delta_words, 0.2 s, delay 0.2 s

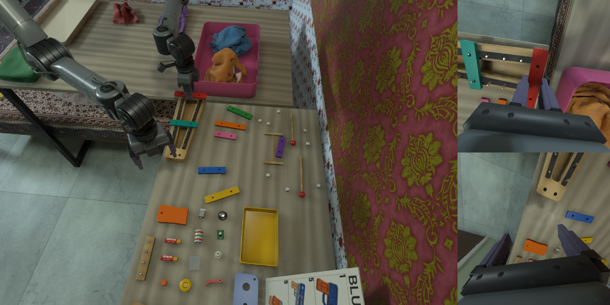R -222 672 423, 0 100 0, 91 0 41, 94. L -158 745 773, 1 100 0, 15 0 99, 24. Base. Camera 1618, 0 84 55, 100 0 0

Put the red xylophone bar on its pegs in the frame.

R right 0 L down 6 away 2 ccw 1 tipleft 1 close 24 B500500500
